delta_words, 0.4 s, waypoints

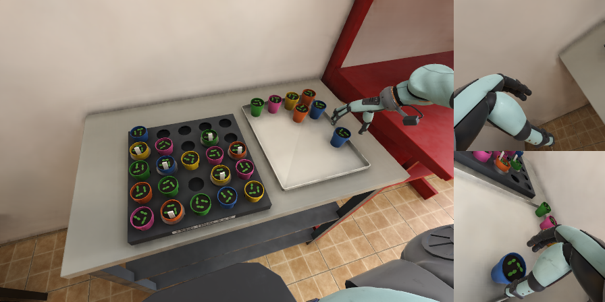R 382 461 459, -1 100 0, -87 -1 49, 68, tips 13 -1 105, 18 79 106, 3 79 106. L -454 288 192, 0 100 0, 54 0 -84, 68, tips 13 1 105, 18 -80 106, 3 -80 106. Base. Head -18 48. Camera 551, 2 79 61, 100 -2 0

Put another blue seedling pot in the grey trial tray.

R right 1 down 34 near 1 tipaway 0 open 1t500500500i500499500m500500500 L right 0 open 1t500500500i500500500m500500500 B500500500
